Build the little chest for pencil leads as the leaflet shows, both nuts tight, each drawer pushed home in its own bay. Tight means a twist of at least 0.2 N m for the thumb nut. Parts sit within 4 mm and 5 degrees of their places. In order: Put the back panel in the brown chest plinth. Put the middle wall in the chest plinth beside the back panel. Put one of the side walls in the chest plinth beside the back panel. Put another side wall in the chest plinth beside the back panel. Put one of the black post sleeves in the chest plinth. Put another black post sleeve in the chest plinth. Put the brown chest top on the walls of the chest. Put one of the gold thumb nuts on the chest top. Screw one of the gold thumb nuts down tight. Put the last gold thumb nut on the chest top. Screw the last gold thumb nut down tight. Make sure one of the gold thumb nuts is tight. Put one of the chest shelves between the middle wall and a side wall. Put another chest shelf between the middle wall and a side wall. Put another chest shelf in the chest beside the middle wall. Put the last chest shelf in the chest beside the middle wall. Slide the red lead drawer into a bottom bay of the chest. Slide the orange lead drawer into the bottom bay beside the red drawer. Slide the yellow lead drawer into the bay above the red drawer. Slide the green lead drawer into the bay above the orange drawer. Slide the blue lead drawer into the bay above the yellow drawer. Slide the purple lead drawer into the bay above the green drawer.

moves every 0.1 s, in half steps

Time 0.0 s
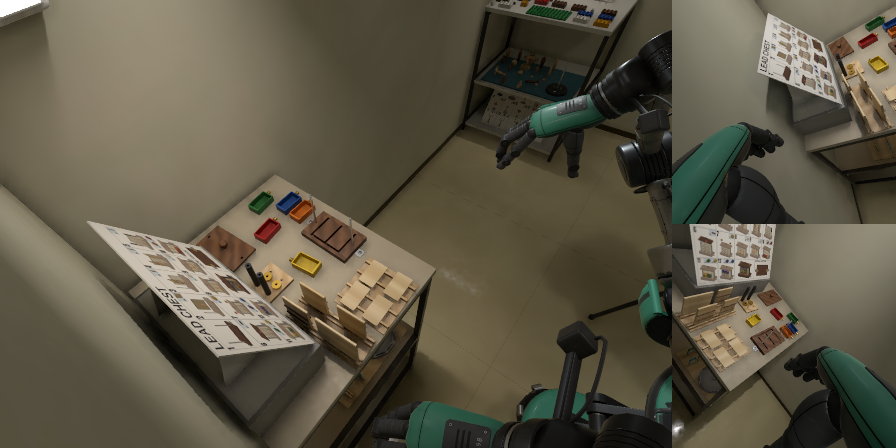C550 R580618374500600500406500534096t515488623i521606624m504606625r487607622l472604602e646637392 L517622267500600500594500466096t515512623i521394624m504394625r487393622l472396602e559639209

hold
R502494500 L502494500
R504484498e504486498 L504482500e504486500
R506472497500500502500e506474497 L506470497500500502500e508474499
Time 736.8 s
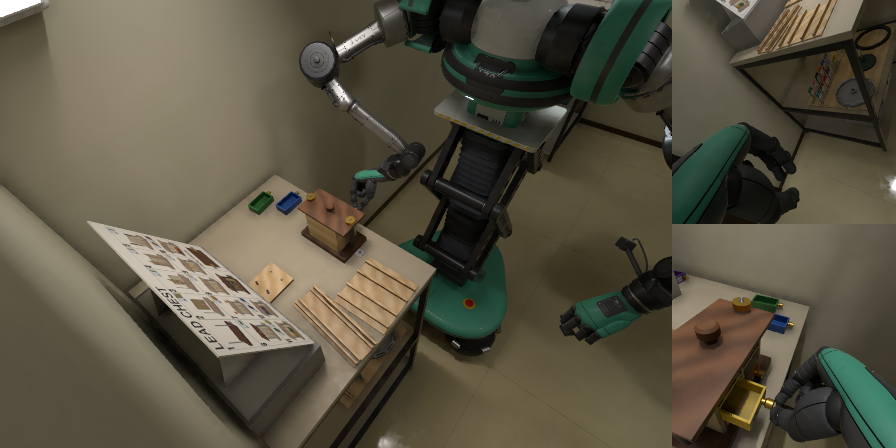C550 R498698429468588464425500566000t515538625i516556625m506544574r490540566l478539560e479616476 L615705334500600499598500518013t515467624i524439625m507439625r490460566l479461560e681643405

R491498489
R491498489
R488500487
R488500487l501500500
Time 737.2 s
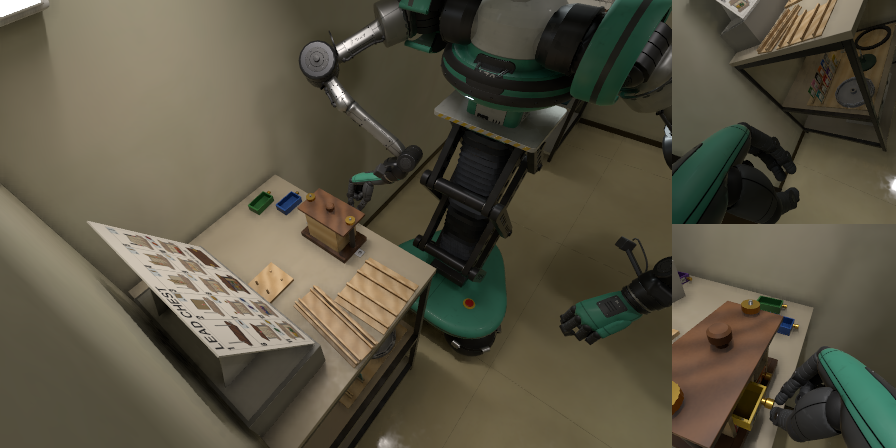C550 R495698426468588464425500566000t515538625i516556625m506544574r490540566l478539560e479615476 L615705334500600499598500518013t515467624i524439625m507439625r490460566l479461560e681643405

R491500489
R491500489
R491500489
R491500489
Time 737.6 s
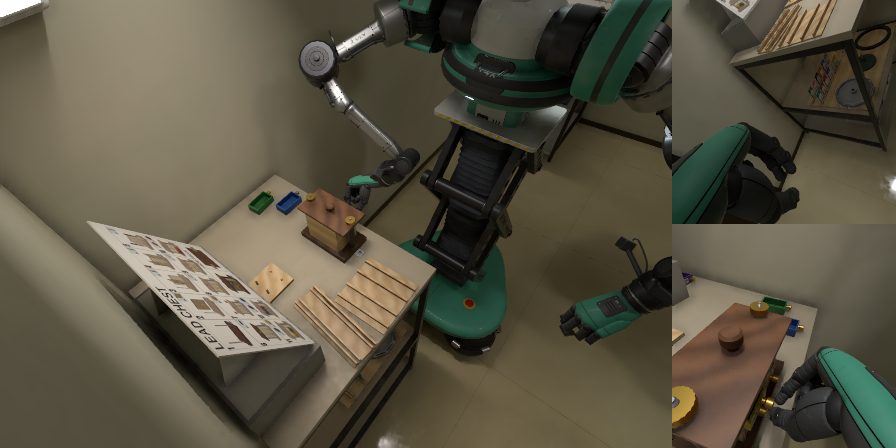C550 R493698424469588464425500566000t515538625i516556625m506544574r490540566l479539560e479615475 L615705334500600499598500518013t515467624i524439625m507439625r490460566l479461560e681643405

R493500489
R493498491
R493498493
R496500497
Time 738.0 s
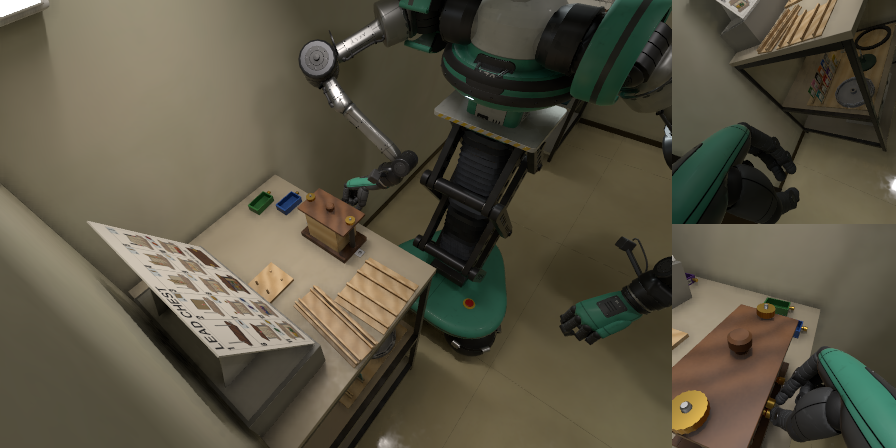C550 R492698422469588464425500566000t515538625i516556625m506544574r490540566l479539560e479614474 L615705334500600499598500518013t515467624i524439625m507439625r490460566l479461560e681643405

hold
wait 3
Rt500500499i500499500
hold
hold
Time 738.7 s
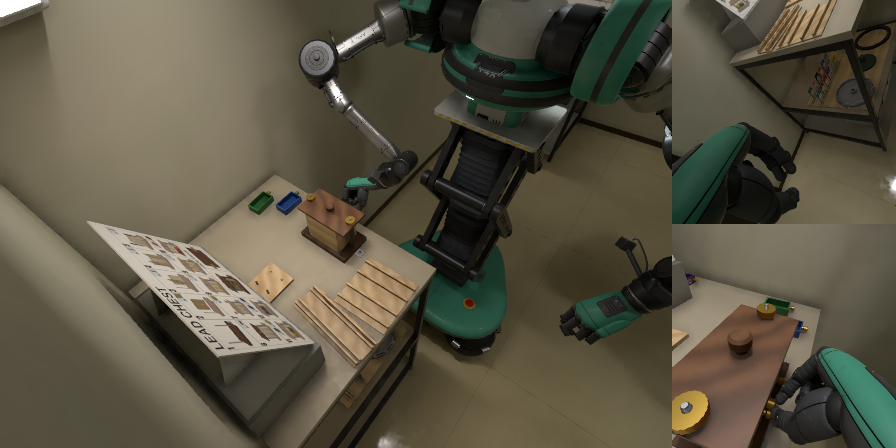C550 R492698422469588464425500566000t515537624i516556626m506544574r490540566l479539560e479614474 L615705334500600499598500518013t515467624i524439625m507439625r490460566l479461560e681643405

R503498506i500499500
R506494515i500498500
R507494525t501504499i501494498m500500499r500500499l500500499
R507494527t500500501i500501500m500499500r499500500l500499500
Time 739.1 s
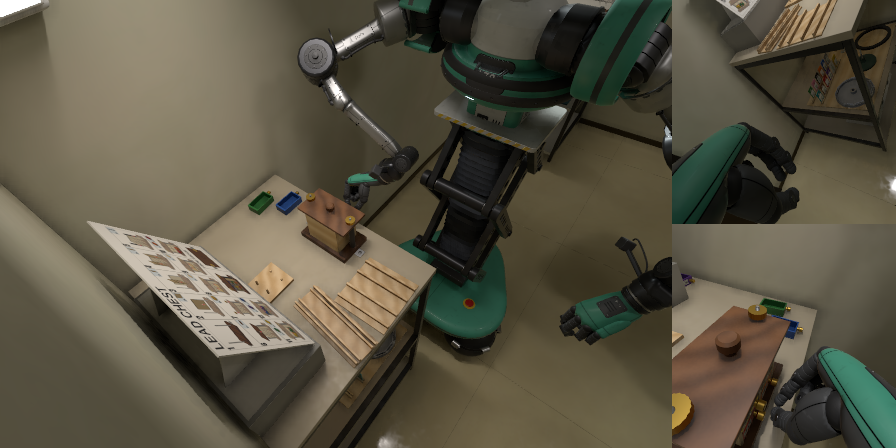C550 R493697426469588464425500566000t515539623i517553625m506544574r490540566l479539559e479614476 L615705334500600499598500518013t515467624i524439625m507439625r490460566l479461560e681643405

R507494523i500502500m500500501r499500500l500499500
R508496517m500500501r500500501l500500501
hold
hold
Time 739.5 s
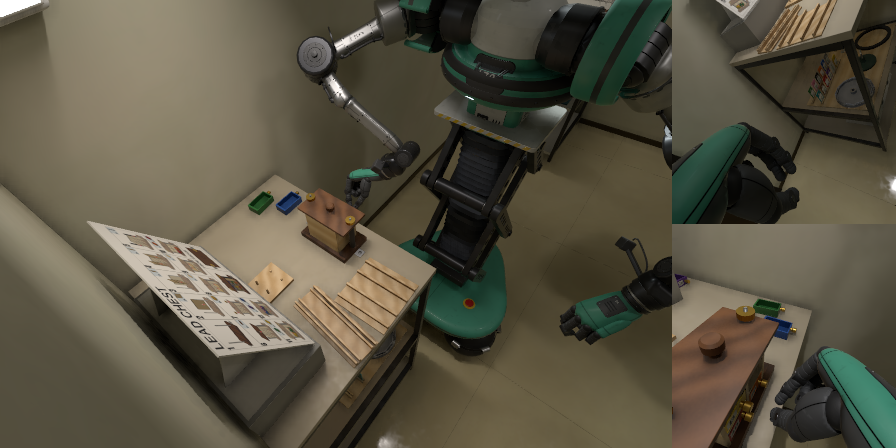C550 R494697429469588464425500566000t515537625i516556625m506544575r490540567l479539560e478614478 L615705334500600499598500518013t515467624i524439625m507439625r490460566l479461560e681643405

hold
R489498511t500495499i499506500l500500499
R477496523t501489500i499511500
R464496535t501484500i499516500
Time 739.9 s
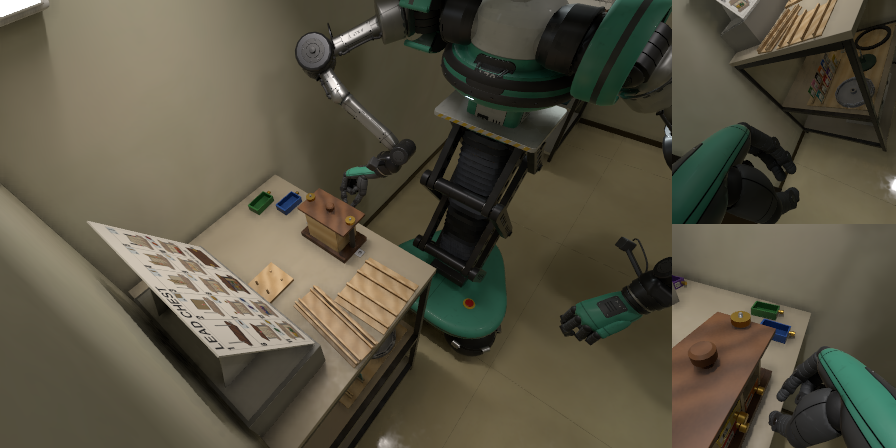C550 R491696432469588464425500566007t515531624i516563625m506544575r490540567l479539559e477613481 L615705334500600499598500518013t515467624i524439625m507439625r490460566l479461560e681643405

R453494544t500482500i499518500
R447494549t500483500i500517500
R448496551i500511500
R447498549
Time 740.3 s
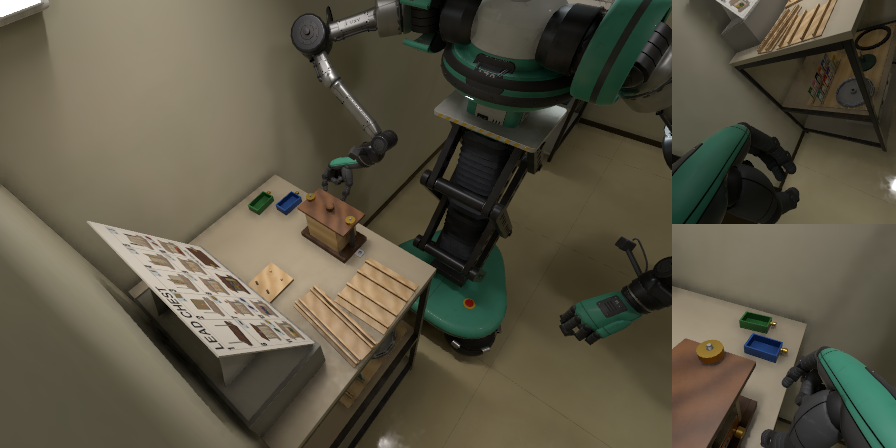C550 R480695442469588464425500566035t515512625i515582625m506544575r490540567l479539559e475607496 L615705334500600499598500518013t515467624i524439625m507439625r490460566l479461560e681643405

R445498547500498500500
R440498541
R438498534500496500500e514488569
R433500526500494500500e518498570
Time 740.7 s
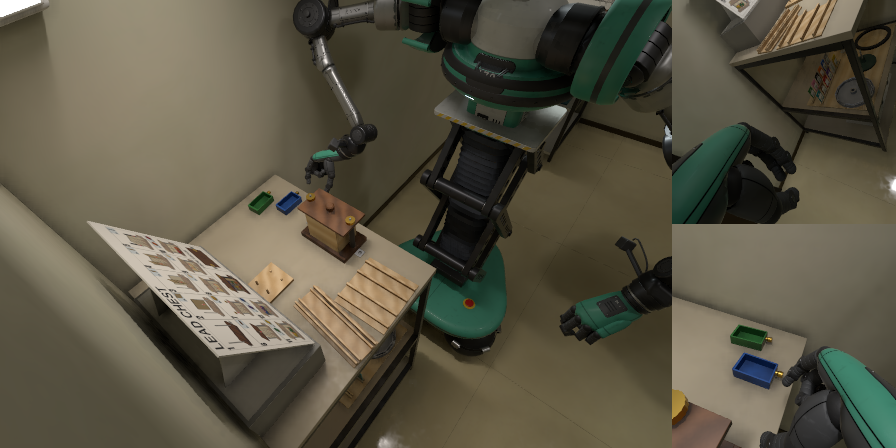C550 R466695450470588463423501564037t515511625i515582625m506544575r490540567l479539559e477603511 L615705334500600499598500518013t515467624i524439625m507439625r490460566l479461560e681643405

R428500525
R428502525500494502500
R428500523500494502500
R430504520500494500500
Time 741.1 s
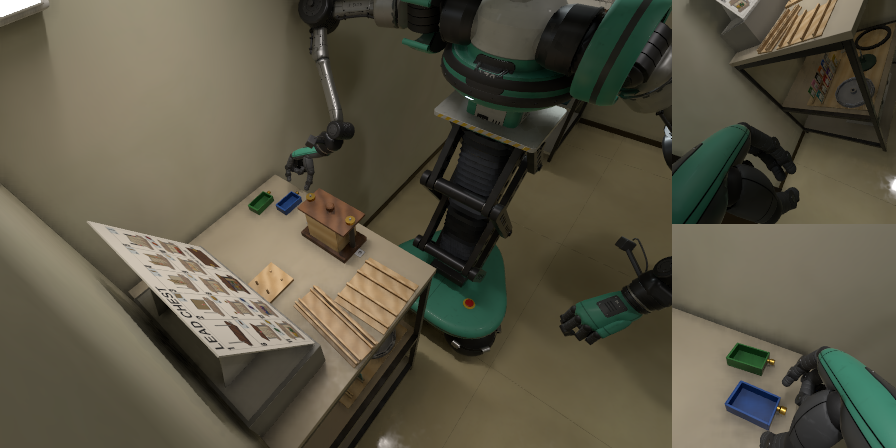C550 R451696455471588462421500561037t515511625i515582625m506544575r490540567l479539559e480602522 L615705334500600499598500518013t515467624i524439625m507439625r490460566l479461560e681643405

R429506514
R429508508500496500500
R430512504
R431516496e494510483
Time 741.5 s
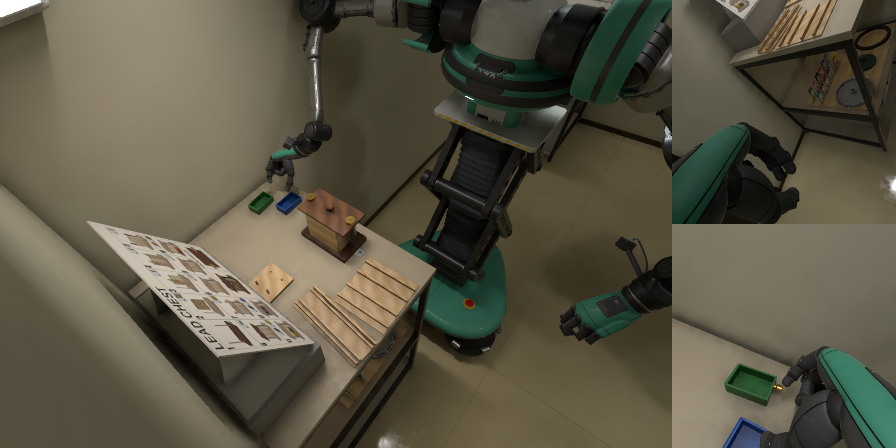C550 R435698457472588461419500559037t515511625i515582625m506544575r490540567l479539559e480601523 L615705334500600499598500518013t515467624i524439625m507439625r490460566l479461560e681643405

R434520490
R444520490
R457518491
R471518493
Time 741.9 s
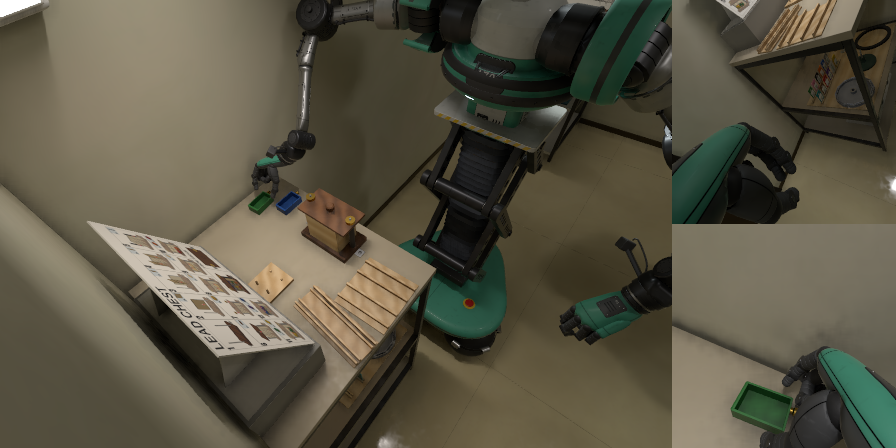C550 R424703455472588461419500559037t515511625i515582625m506544575r490540567l479539559e478604517 L615705334500600499598500518013t515467624i524439625m507439625r490460566l479461560e681643405

R483518496
hold
R500502498
hold
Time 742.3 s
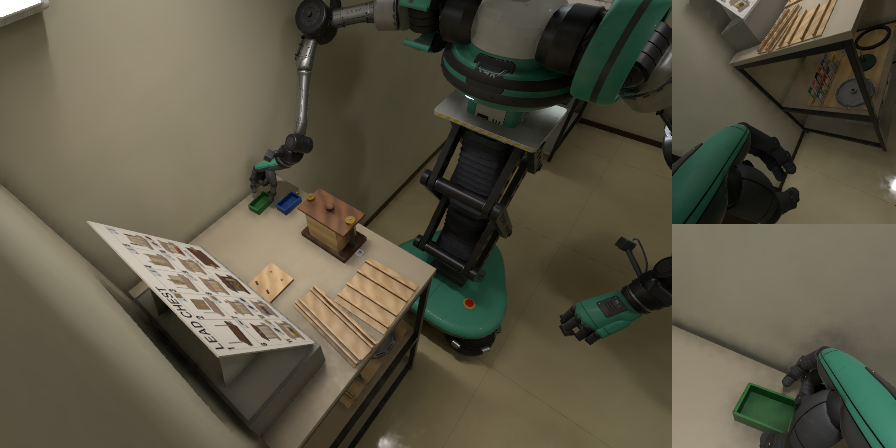C550 R422705454472588461419500559037t515511625i515582625m506544575r490540567l479539559e478605515 L615705334500600499598500518013t515467624i524439625m507439625r490460566l479461560e681643405

hold
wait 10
R500506502
R500512502
R502516502
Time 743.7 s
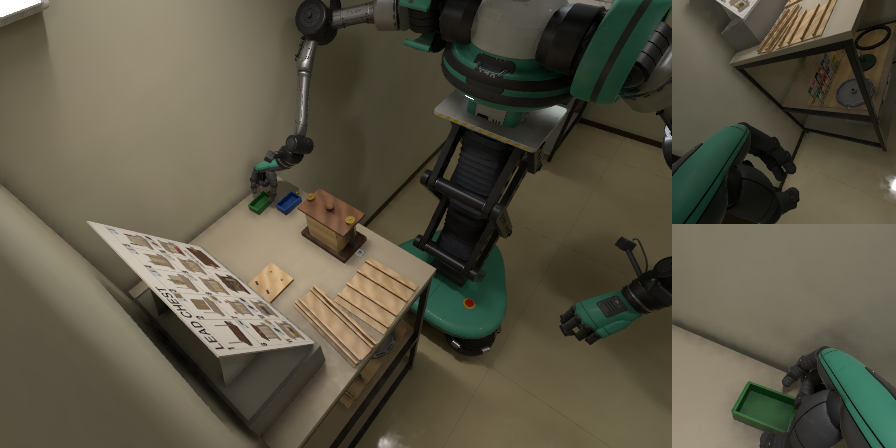C550 R422706454472588462419500559037t515511625i515582625m506544575r490540567l479539559e478606514 L615705334500600499598500518013t515467624i524439625m507439625r490460566l479461560e681643405

R502518500
R500514500502500500500
R500510500
hold
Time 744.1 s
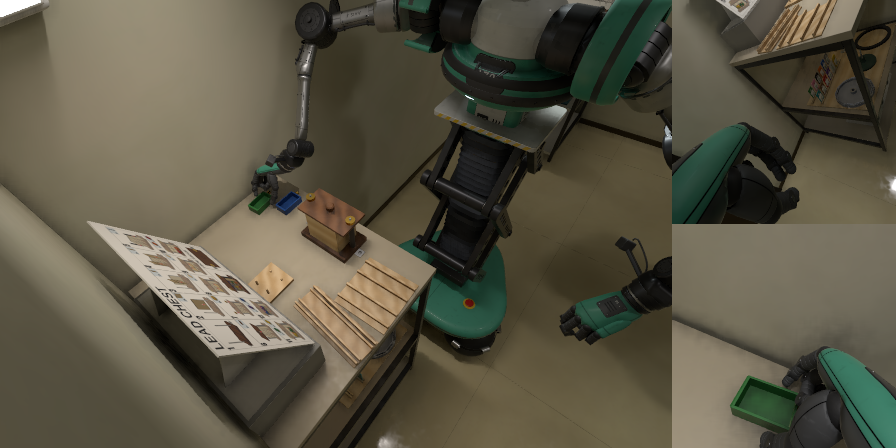C550 R423709454472588462419500559037t515511625i515582625m506544575r490540567l479539559e477607512 L615705334500600499598500518013t515467624i524439625m507439625r490460566l479461560e681643405

hold
hold
Rt500506500i500495500
hold
Rt500506500i500495500
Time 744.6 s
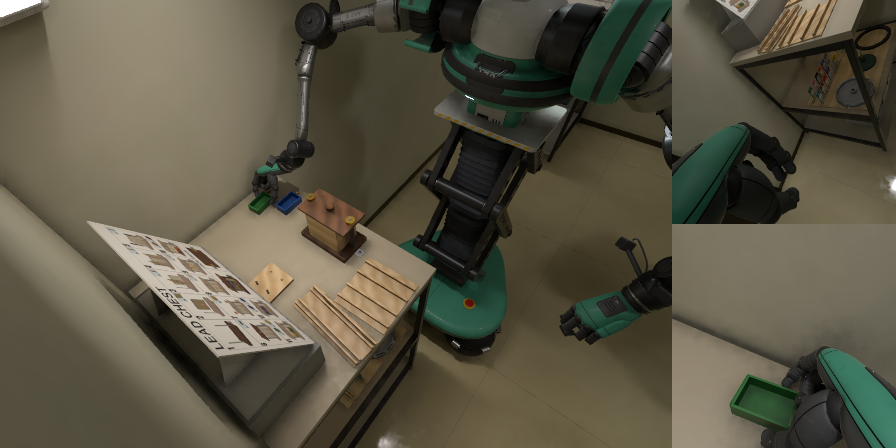C550 R423710455472588462419500559033t515514625i515580625m506544575r490540567l479539559e477607512 L615705334500600499598500518013t515467624i524439625m507439625r490460566l479461560e681643405

Rt500504500i500495500
Rt500503500i500495500
Rt500504500i500495500
Rt500503499m500500499r500500499
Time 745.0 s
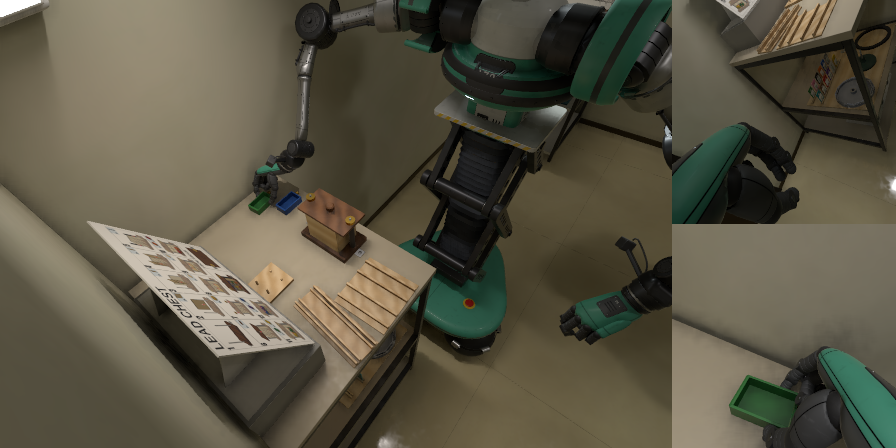C550 R423710455472588462419500559026t515518625i515575626m506544575r490540567l479539559e477607512 L615705334500600499598500518013t515467624i524439625m507439625r490460566l479461560e681643405

Rt501512498i501489498m500500497r500500497l500500498
Rt501520495i502481495l501500497
Rt501523494i502478494m500500497r500500497
Rt501524494i502477494m500500497r500500497l501501497
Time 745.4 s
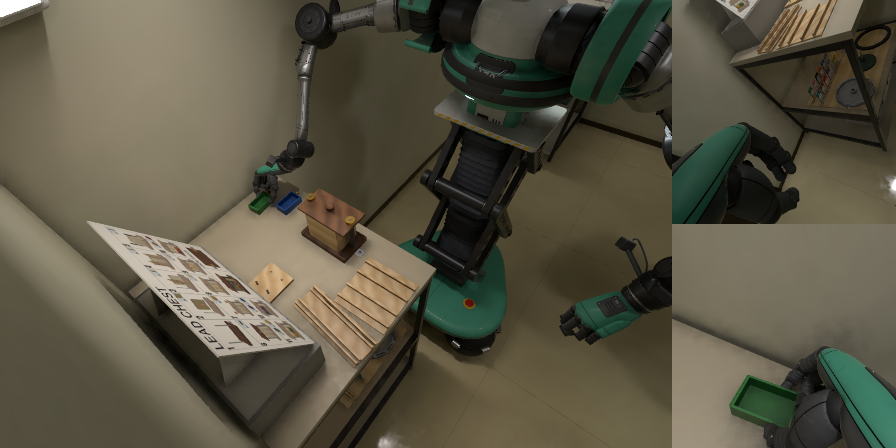C550 R423710455472588462419500559023t515520624i515573625m506544571r490540563l479539557e477607512 L615705334500600499598500518013t515467624i524439625m507439625r490460566l479461560e681643405

Ri503477494m500500497r500500497
Rm500500497r500500497l500501498
Rm500500497r500500497l500500498
hold
Rm500500497r500501497l500501498
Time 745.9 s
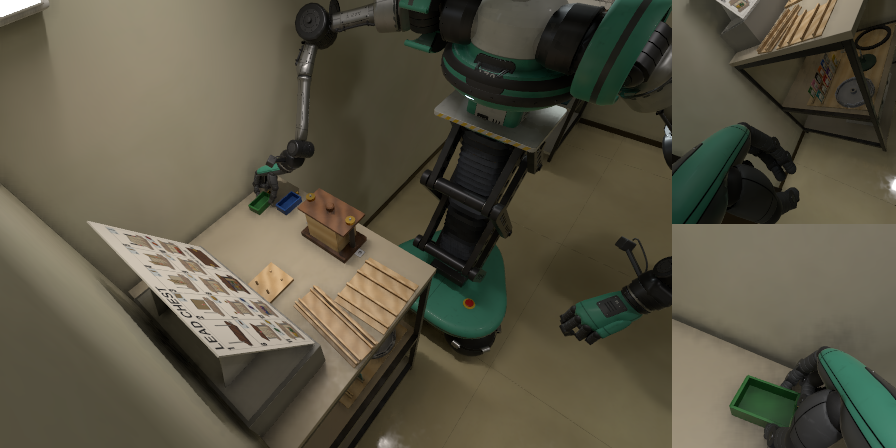C550 R423710455472588462419500559023t515520624i515573625m506544566r490540559l479540553e477607512 L615705334500600499598500518013t515467624i524439625m507439625r490460566l479461560e681643405

hold
Rt502523494m500500497l500501498
hold
Rm500501498r500501499l500501499
hold
hold
Rr499502499
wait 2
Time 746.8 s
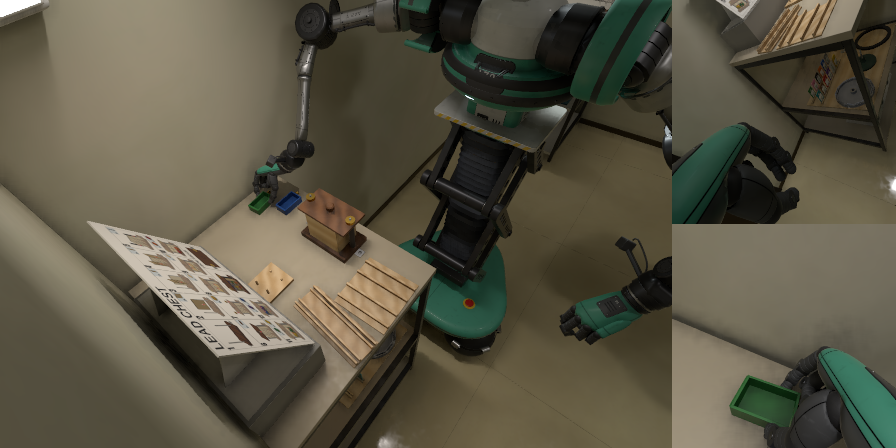C550 R423710455472588462419500559024t515520624i515573625m506545563r490543556l478542551e477607512 L615705334500600499598500518013t515467624i524439625m507439625r490460566l479461560e681643405

R502488502
R504474502
R510464501
R518460500500502500500
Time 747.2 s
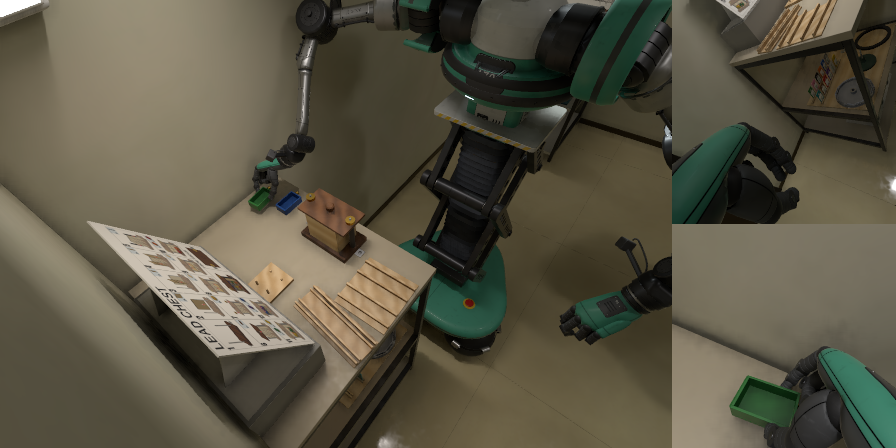C550 R424704455472588462419500559024t515520624i515573625m506545563r490543556l478542551e478605515 L615705334500600499598500518013t515467624i524439625m507439625r490460566l479461560e681643405

R530466498500506500500
R542476497500510500500
R552486498500512500500
R560492499500512500500
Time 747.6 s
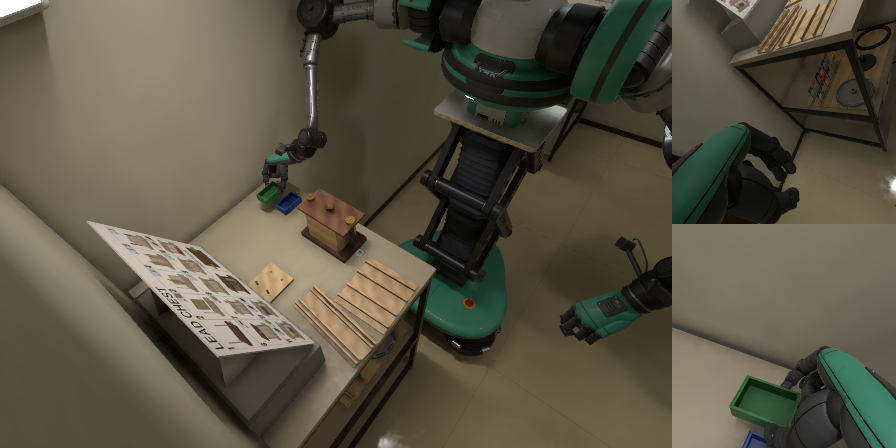C550 R434699455469588465424500565024t515520624i515573625m506545563r490543556l478542551e479603518 L615705334500600499598500518013t515467624i524439625m507439625r490460566l479461560e681643405

R564494498500512500500
R562492497500510500500
R562494497500508500500e497498490
R564496498500506500500
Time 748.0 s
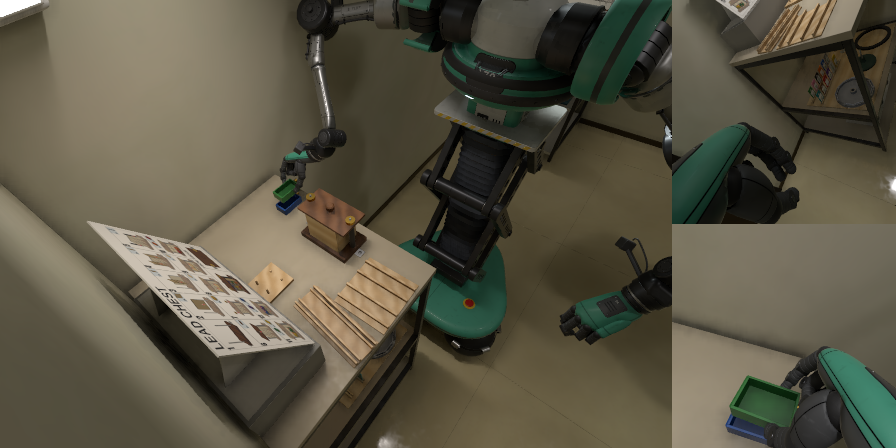C550 R448697454467588467429500570024t515520624i515573625m506545563r490543556l478542551e479604518 L615705334500600499598500518013t515467624i524439625m507439625r490460566l479461560e681643405

R565498502
R565500504
R563498503
R563498501
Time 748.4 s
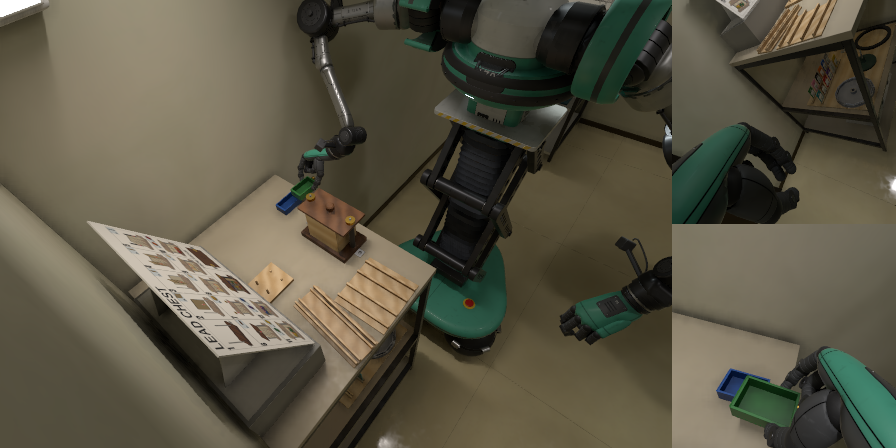C550 R462697455466588467429500571024t515520624i515573625m506545563r490543556l478542551e479605517 L615705334500600499598500518013t515467624i524439625m507439625r490460566l479461560e681643405

R563500501
R560502497500498500500
R557502489500496500500
R554500481498494500500
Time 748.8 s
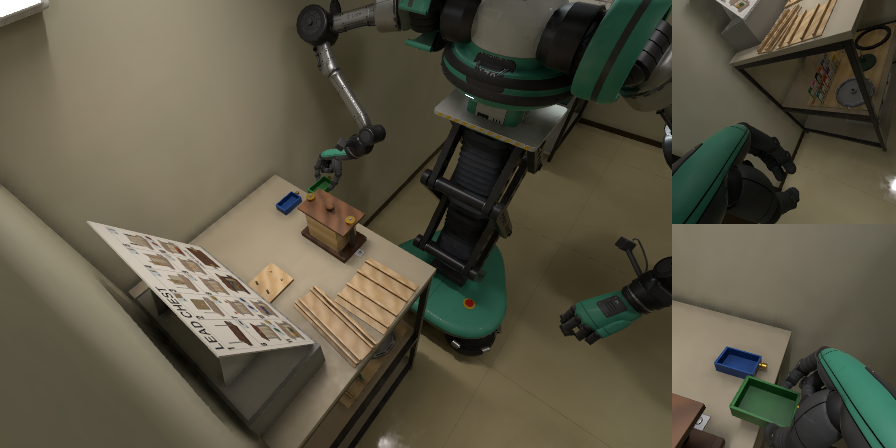C550 R475697453467588466428500569024t515520624i515573625m506545563r490543556l478542551e478608513 L615705334500600499598500518013t515467624i524439625m507439625r490460566l479461560e681643405

R555500473498490500500e493516461
R555498467498488500500t503523494
R548496462498486500500
R542496461500486500500
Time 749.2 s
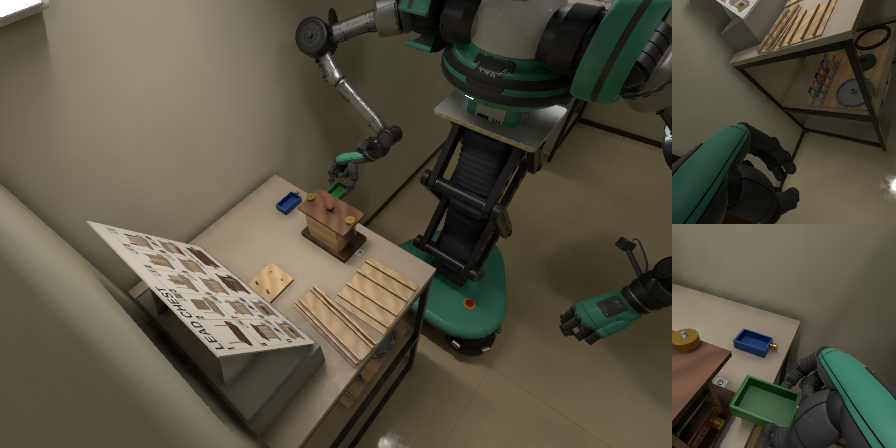C550 R486697446470587462422500562024t516520624i515573625m506545563r490543556l478542551e477612504 L615705334500600499598500518013t515467624i524439625m507439625r490460566l479461560e681643405

R532498462500486500500
R520500465500488500500
R505500473498492500500
R496500482
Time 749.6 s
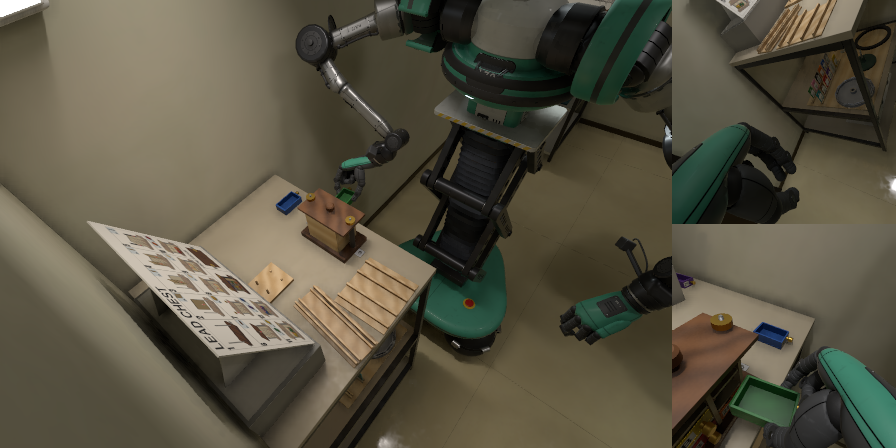C550 R490697439472587460418500557024t516520624i515573625m506545563r490543556l478542551e477614498 L615705334500600499598500518013t515467624i524439625m507439625r490460566l479461560e681643405

R495500491
hold
hold
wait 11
R499498494502500500500
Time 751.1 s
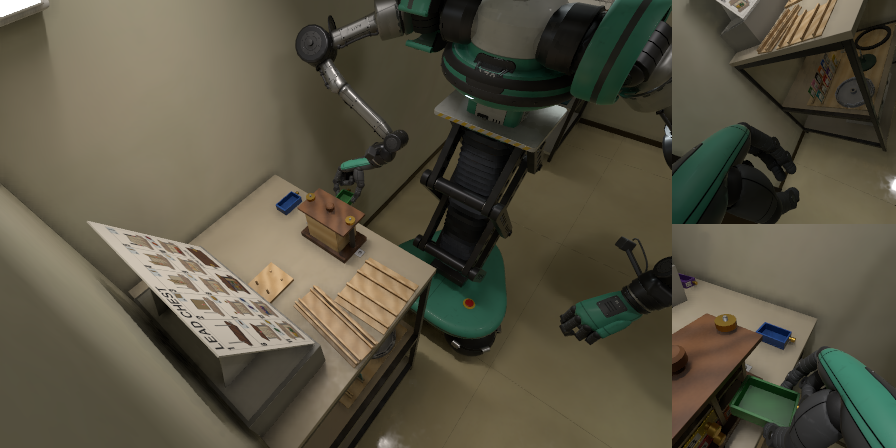C550 R489697439473587459418500557024t516520624i515573625m506545563r490543556l478542551e477614497 L615705334500600499598500518013t515467624i524439625m507439625r490460566l479461560e681643405

R497498488
R497498488
R497500492
R496500497
